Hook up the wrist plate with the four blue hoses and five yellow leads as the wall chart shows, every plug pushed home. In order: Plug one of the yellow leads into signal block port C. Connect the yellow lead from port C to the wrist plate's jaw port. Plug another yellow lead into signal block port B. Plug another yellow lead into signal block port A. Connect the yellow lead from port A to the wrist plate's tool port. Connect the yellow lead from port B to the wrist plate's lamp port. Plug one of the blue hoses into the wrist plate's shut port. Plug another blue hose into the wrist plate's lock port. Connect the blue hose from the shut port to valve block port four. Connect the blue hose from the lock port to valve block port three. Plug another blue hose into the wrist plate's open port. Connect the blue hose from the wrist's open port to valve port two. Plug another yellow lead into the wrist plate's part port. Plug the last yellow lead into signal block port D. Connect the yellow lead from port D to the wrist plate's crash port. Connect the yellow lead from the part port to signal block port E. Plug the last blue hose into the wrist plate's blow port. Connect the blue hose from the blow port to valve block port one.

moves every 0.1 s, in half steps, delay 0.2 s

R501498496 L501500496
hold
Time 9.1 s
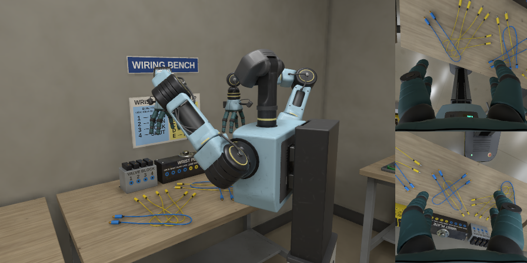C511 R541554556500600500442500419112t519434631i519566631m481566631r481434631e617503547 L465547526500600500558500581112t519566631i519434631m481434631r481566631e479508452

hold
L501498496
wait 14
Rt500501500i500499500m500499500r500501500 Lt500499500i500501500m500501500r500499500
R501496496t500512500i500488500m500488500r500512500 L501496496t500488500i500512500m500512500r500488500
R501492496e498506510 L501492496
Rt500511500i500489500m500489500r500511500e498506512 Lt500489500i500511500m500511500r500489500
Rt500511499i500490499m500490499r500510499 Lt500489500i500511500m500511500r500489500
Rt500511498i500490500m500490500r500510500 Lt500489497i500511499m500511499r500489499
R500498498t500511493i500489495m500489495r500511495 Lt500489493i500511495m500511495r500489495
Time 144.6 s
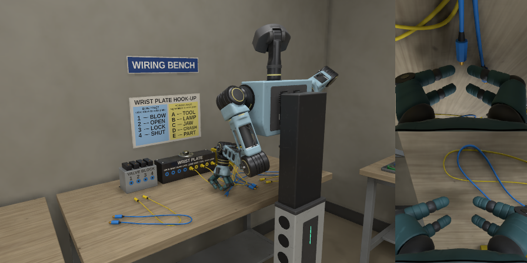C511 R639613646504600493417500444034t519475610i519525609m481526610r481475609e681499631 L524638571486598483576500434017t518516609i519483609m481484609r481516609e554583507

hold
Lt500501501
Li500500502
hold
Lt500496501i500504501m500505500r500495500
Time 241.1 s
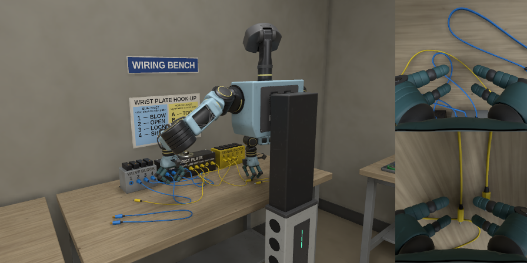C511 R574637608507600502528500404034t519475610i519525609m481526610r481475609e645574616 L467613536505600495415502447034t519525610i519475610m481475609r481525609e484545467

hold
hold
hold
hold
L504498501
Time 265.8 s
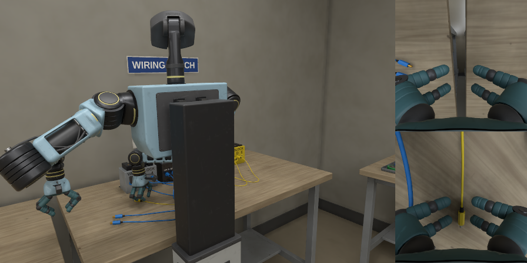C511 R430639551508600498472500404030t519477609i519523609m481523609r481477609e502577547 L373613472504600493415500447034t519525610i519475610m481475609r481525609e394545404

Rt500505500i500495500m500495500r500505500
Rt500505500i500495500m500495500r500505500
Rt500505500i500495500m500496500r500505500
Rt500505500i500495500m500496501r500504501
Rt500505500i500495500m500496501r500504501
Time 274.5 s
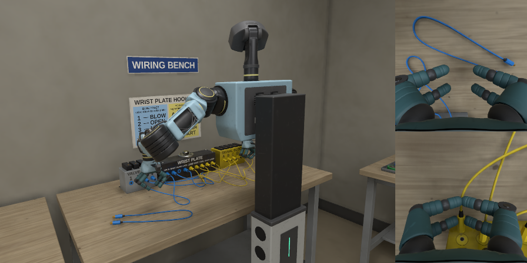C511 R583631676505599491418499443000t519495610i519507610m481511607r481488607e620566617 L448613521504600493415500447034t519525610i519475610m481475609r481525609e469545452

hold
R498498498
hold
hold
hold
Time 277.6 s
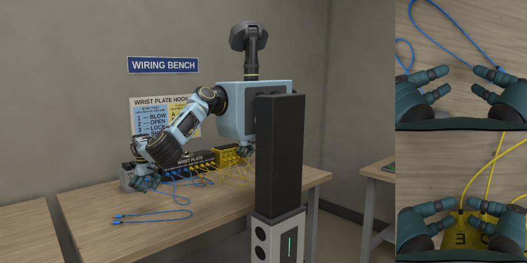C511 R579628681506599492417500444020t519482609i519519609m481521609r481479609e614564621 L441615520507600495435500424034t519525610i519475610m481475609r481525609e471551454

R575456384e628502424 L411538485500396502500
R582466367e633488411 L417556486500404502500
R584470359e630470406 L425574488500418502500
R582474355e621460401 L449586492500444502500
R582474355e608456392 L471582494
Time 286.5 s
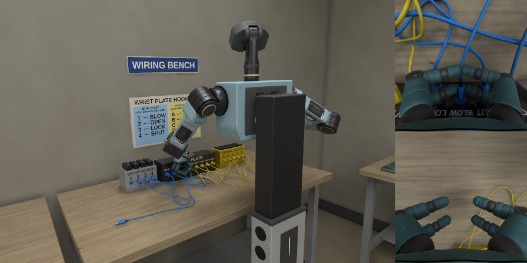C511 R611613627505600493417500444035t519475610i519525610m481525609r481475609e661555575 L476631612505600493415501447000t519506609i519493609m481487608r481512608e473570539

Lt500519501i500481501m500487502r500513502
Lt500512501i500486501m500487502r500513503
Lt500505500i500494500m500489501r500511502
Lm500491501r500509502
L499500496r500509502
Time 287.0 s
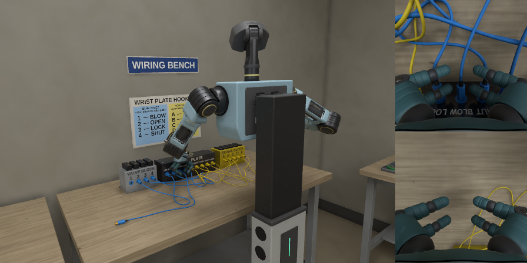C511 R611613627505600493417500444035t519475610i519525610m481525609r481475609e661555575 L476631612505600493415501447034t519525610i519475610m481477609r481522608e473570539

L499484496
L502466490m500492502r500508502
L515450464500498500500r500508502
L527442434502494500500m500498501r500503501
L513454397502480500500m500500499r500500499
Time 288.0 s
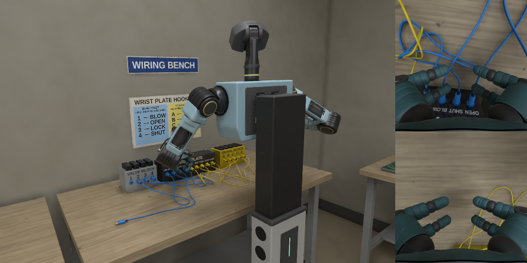C511 R611613627505600493417500444035t519475610i519525610m481525609r481475609e661555575 L475621591506600496427501432034t519525610i519475610m481475609r481526610e468576520

L426506372498442500500
L424506372496442499500
L424504374498440500500
L424504374498440500500e509468386
L424504376498442500500e518466392
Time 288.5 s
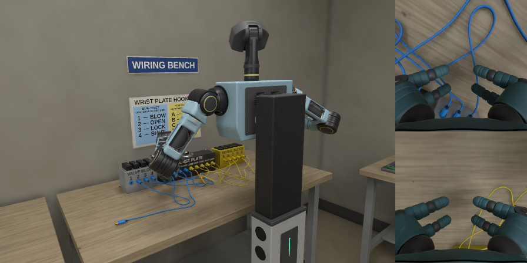C511 R611613627505600493417500444035t519475610i519525610m481525609r481475609e661555575 L461622566508600498459501409034t519525610i519475610m481475609r481526610e465575494

L422504375498442502500
L422506375498442502500
L420506375498442502500
L420506375498442502500
L417506377498440502500
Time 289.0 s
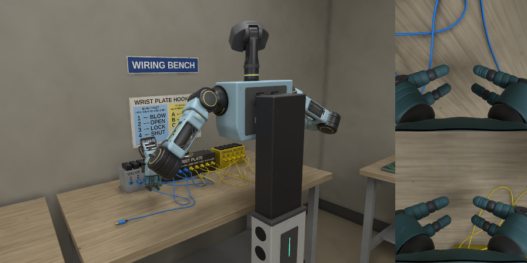C511 R611613627505600493417500444035t519475610i519525610m481525609r481475609e661555575 L446623542509600501499501400034t519525610i519475610m481475609r481526610e469568472

L418508375498440502500
L419514377498442500500
L426534386498448500500
L437558403498454500500
L458574433498468502500
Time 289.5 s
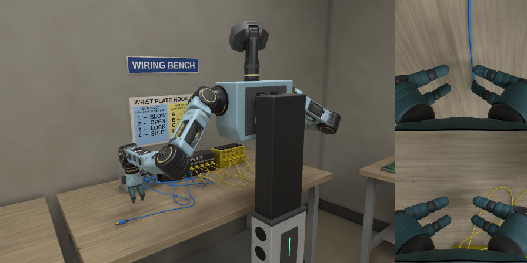C511 R611612627505600493417500444035t519475610i519525610m481525609r481475609e661555575 L429624517508600505538501408034t519525610i519475610m481475609r481526610e477564460

L478576463
L492554486
hold
L502512498
hold
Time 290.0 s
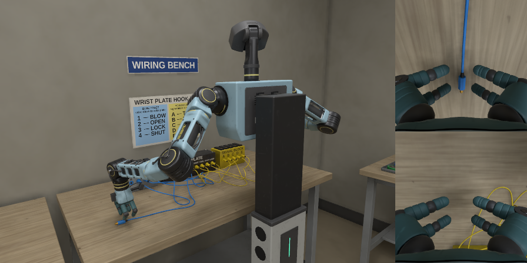C511 R611612627505600493417500444035t519475610i519525610m481525609r481475609e661555575 L422637507507600505554500416034t519525610i519475610m481475609r481526610e479565461

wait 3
L500500500
L500500502
L498500502
hold
hold
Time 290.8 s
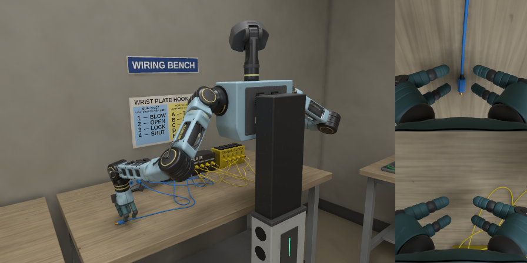C511 R611612627505600493417500444035t519475610i519525610m481525609r481475609e661555575 L423638507507600505554501416034t519525610i519475610m481475609r481526610e480566461

hold
L503514496498504500500t500496499i500504499m500505500r500496499
L505526495498508500500
L505532495t500496500i500504500m500505500r500496500
L502530498t500495500i500505500m500505500r500495500
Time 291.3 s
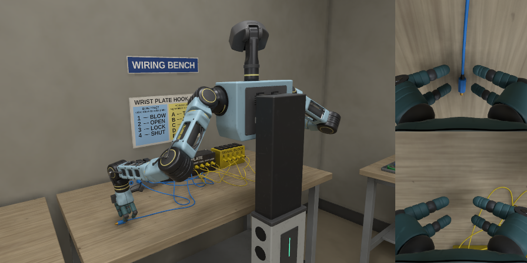C511 R611612627505600493417500444035t519475610i519525610m481525609r481475609e661555575 L422639507507600504553500415031t519524609i519476609m481477609r481524609e479566461

Lt500495500i500505500m500505500r500495500
L500510500t500495500i500505500m500505500r500495500
Lt500495500i500505500m500505500r500495500
Lt500495500i500505500m500504501r500495501
Lt500495500i500505500m500504501r500496501
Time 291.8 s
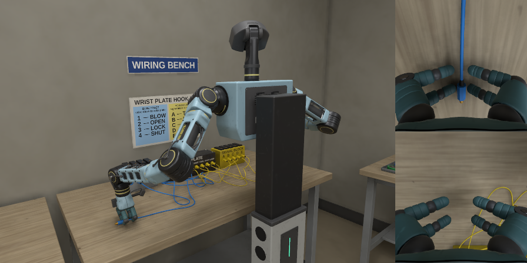C511 R611613627505600493417500444035t519475610i519525610m481525609r481475609e661555575 L423643506507600504551500414017t519517609i519483609m481484608r481517609e479567463

Lt500495500i500505500m500499501r500501501
L500506498t500495500i500505500
Lt500495500i500505500
Lt500495500i500505500
Lt500495500i500505500
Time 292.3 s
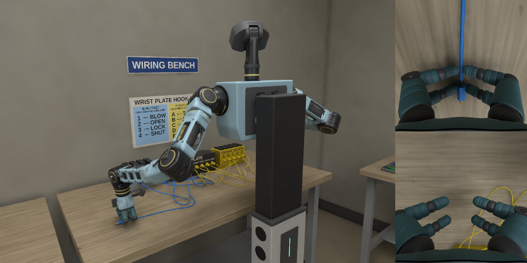C511 R611613627505600493417500444035t519475610i519525610m481525609r481475609e661555575 L423643507507600504551500414004t519510609i519489609m481486608r481515608e479567463

Lt500498499i500506499
Lt500496496i500506495m500504498r500496498
Lt500493494i500511491m500510495r500490495
Lt500490491i500514487m500513491r500486491
Lm500512492r500488492
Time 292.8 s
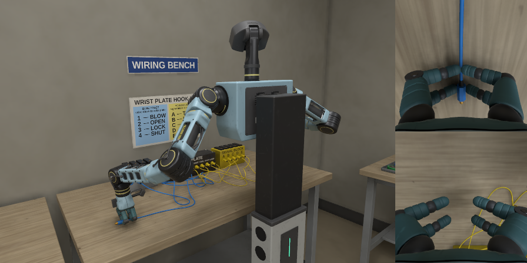C511 R611613627505600493417500444035t519475610i519525610m481525609r481475609e661555575 L423643507507600504551500414000t519507610i519492611m481486608r481515608e479567463

Li500513489
Lt500491493r500489493
L500490498
L500466498
L501432504500504500500
L503398517500514500500
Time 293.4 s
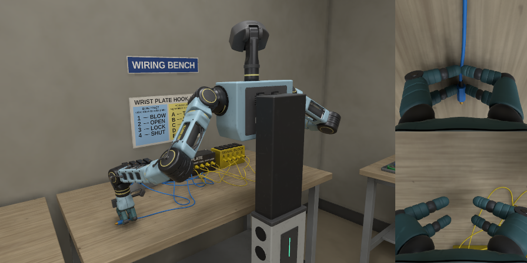C511 R611613627505600493417500444035t519475610i519525610m481525609r481475609e661555575 L423643506507600504551500414000t519506609i519493609m481488607r481513607e479567463

L507392540500534498500
L512410565500558498500
L514442588500578498500
L513470602500590498500
L512486608500594498500e423486553
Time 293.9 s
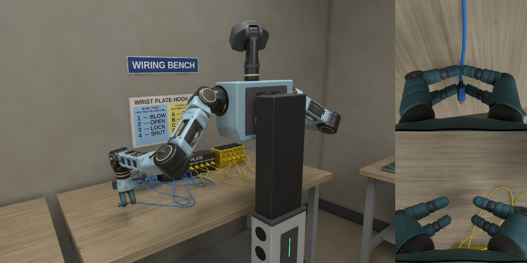C511 R611612627505600493417500444035t519475610i519525610m481525609r481475609e661555575 L424625513507600502533500406000t519506609i519493609m481488607r481513607e476562460

L510494608500596498500e425490563
L508496609500598498500e431496574
L506496609500598498500
L504498611500598498500
L499500612502596498500
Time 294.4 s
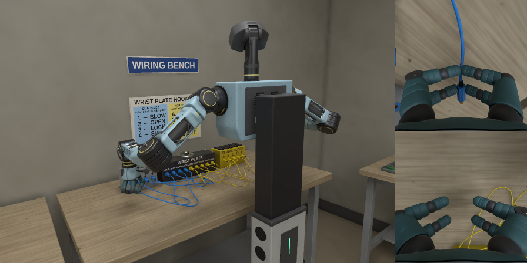C511 R611612627505600493417501444035t519475610i519525610m481525609r481475609e661555575 L426623534508600496469499405000t519506609i519493609m481488607r481513607e461559469

L493514613502588498500
L481534610502572500500
L472546603502552500500
L465544587
L470530563
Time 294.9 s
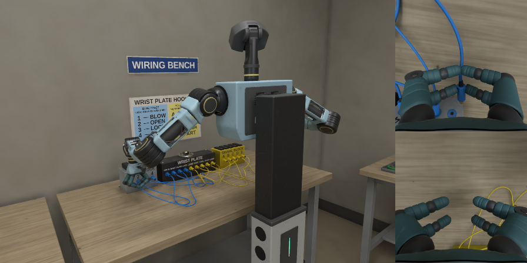C511 R611612627505600493417501444035t519475610i519525610m481525609r481475609e661555575 L424626556507599492421500439000t519506609i519493609m481488607r481513607e453563490

hold
L491504515
hold
hold
L500500500
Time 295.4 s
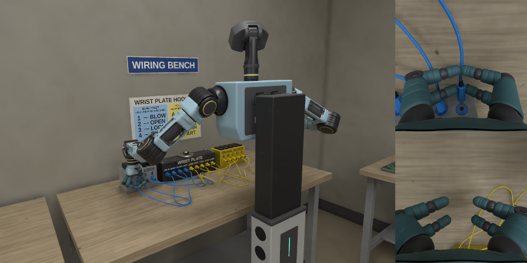C511 R611613627505600493417500444035t519475610i519525610m481525609r481475609e661555575 L419631566506599492416500446000t519506609i519493609m481488607r481513607e453565504

hold
hold
L497498506500502500500
L492496513
L489496516
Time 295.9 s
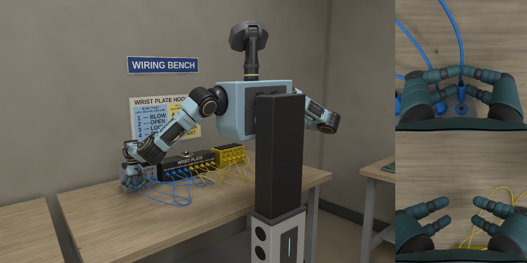C511 R611613627505600493417500444035t519475610i519525610m481525609r481475609e661555575 L419631567505600492416500446000t519506609i519493609m481488607r481513607e453565505

L488496518
L489498516
L489498516
L489498516
L488498518
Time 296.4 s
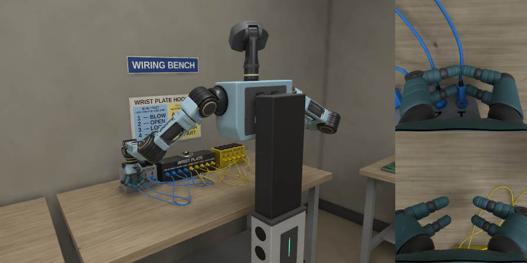C511 R611613627505600493417500444035t519475610i519525610m481525609r481475609e661555575 L417631570506599492415500447000t519506609i519493609m481488607r481513607e452564509

L486500520500500502500
L486500520
hold
L492500513
L497500504
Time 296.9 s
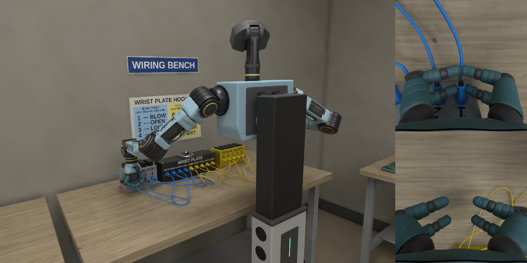C511 R612612627505600494417500444035t519475610i519525610m481525609r481475609e661555575 L416631572505600492415500447000t519506609i519493609m481488607r481513608e452564512

L503498496
L503498496
hold
hold
hold
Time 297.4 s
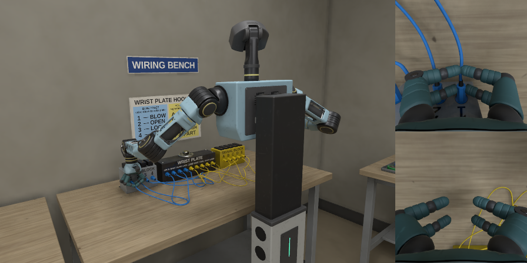C511 R611612627505600493417500444035t519475610i519525610m481525609r481475609e661555575 L416631572505600492415500447000t519506609i519493609m481488607r481513608e452564512

hold
Lt500494495i500511491m500510494r500491494
Lt500504498i500500496m500501498r500499498
Lt500515501i500487500m500491501r500509501
Lt500518501i500482501m500487502r500512502
Lt500516502i500482502m500486503r500512502
Lt500508501i500490501m500487503r500507502
Li500496500m500489502r500503500
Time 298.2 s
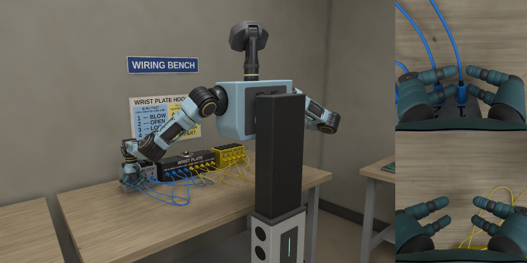C511 R611613627505600493417500444035t519475610i519525610m481525609r481475609e661555575 L416631572505600492415500447011t519514609i519487608m481485607r481517608e452564512

Lm500491502
L504494499
L504478499m500492503
L513460486
L525446462m500492502
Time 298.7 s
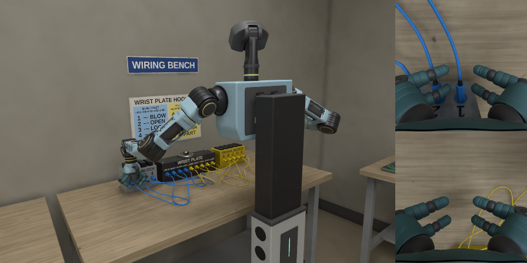C511 R611612627505600493417500444035t519475610i519525610m481525609r481475609e661555575 L415631571505600492416500447035t519526610i519474610m481476608r481525609e452564511

L544444431502500500500m500499500
L562452400502500500500m500501499
L576460378e508472351
L582468365m500501499e513452346
L585472361m500501499e516432348
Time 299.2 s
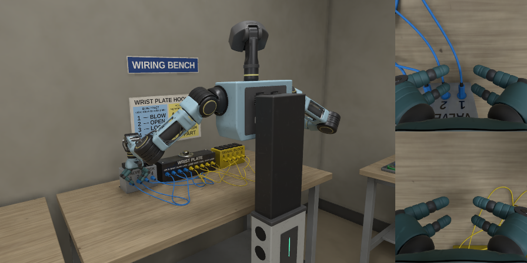C511 R611613627505600493417500444035t519475610i519525610m481525609r481475609e661555575 L421622564504600493416499446035t519526610i519475610m481473611r481525609e451562498

L587474362e523416356
L586474368e541426367
L582476377e567452382
L569478391498502498500e581474403
L554482410
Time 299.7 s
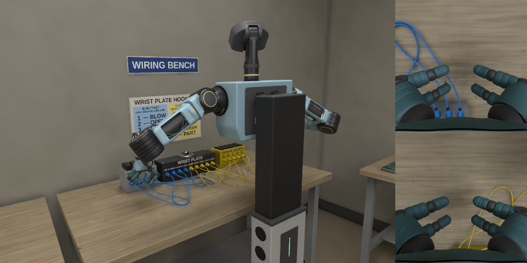C511 R611613627505600493417500444035t519475610i519525610m481525609r481475609e661555575 L437616537503600494416499446035t519526610i519475610m481475610r481525609e456550467

L537488436
L519494463
hold
hold
hold
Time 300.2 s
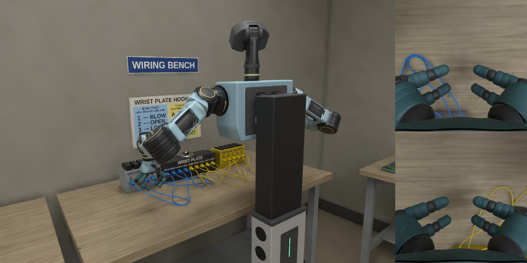C511 R611612627505600493417500444035t519475610i519525610m481525609r481475609e661555575 L448613522504600495415500447035t519526610i519475610m481475610r481525609e470547453

hold
hold
L502498498
hold
hold
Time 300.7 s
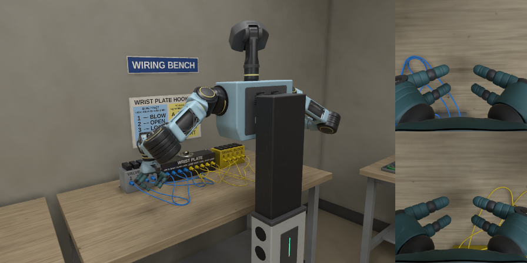C511 R611612627505600493417500444035t519475610i519525610m481525609r481475609e661555575 L448613520504600493415500447035t519526610i519475610m481475610r481525609e470547452

hold
hold
hold
hold
hold
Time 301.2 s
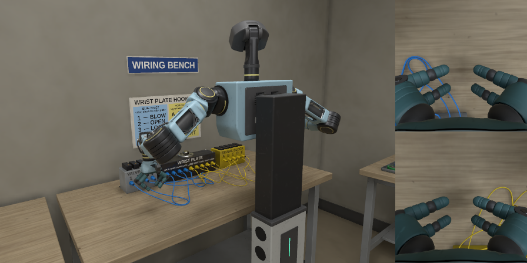C511 R611612627505600493417500444035t519475610i519525610m481525609r481475609e661555575 L448613520504600493415500447035t519526610i519475610m481475610r481525609e470547452

done
